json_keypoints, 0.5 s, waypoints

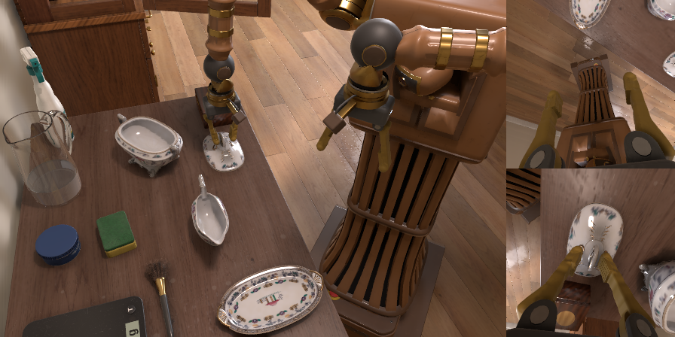R 282 -441 816, 0 0 -100, 72 -69 0, 28. L 424 -72 1031, 0 0 -100, 0 -100 0, 100. Camera 1003 46 1542, -63 -35 -70, -48 88 0
{"right": {"points": [282.0, -441.4, 936.3, 264.5, -424.5, 816.4, 299.3, -457.7, 816.3]}, "left": {"points": [424.0, -71.7, 1150.9, 423.9, -131.5, 1030.9, 423.9, -11.5, 1031.0]}}

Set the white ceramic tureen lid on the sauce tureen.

{"right": {"points": [281.5, -441.5, 928.4, 264.4, -424.8, 808.3, 299.2, -457.8, 808.4]}, "left": {"points": [424.0, -71.6, 1150.9, 424.0, -131.5, 1030.8, 423.9, -11.5, 1030.9]}}
